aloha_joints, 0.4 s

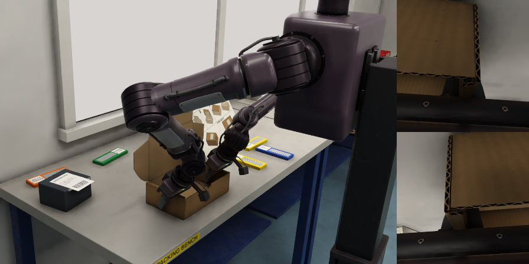R joints 46 44 -94 103 -26 -59 119, 439 -136 23, 50 -5 -86, 9 100 0, 9. L joints 69 32 -120 99 -28 -49 135, 457 99 25, 52 -4 -85, 8 100 0, 10. Torso joints 900. Base. Camera -269 1089 737, 49 -79 -36, -84 -54 4
[1.205, 0.553, -2.098, 1.735, -0.482, -0.862, 2.361, 0.09, 0.802, 0.762, -1.642, 1.796, -0.448, -1.022, 2.080, 0.08, 0.900, 0.000, 0.000, 0.000]

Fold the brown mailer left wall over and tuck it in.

[1.184, 0.525, -2.124, 1.687, -0.425, -0.854, 2.338, 0.08, 0.821, 0.755, -1.709, 1.783, -0.345, -1.030, 2.039, 0.00, 0.898, 0.000, 0.000, 0.000]
